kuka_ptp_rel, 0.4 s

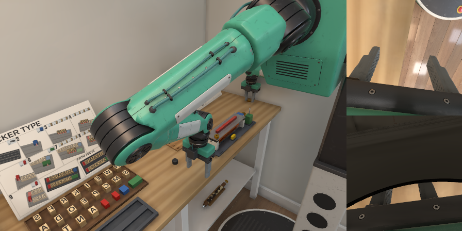R joints -2 32 4 83 28 -84 83, 447 -535 17, 0 -7 -100, -100 0 0, 35. L joints 38 63 -98 129 33 -68 -10, 264 270 90, 0 1 -100, -100 0 0, 73. Torso joints 851. Base. Camera -131 801 694, 60 -63 -49, -74 -67 -5

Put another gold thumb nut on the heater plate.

R: PTP_REL {A1 -0.23, A2 0.23, A3 0.23, A4 1.19, A5 -0.02, A6 -0.92, A7 0.38}
R: GRIP(10.5)
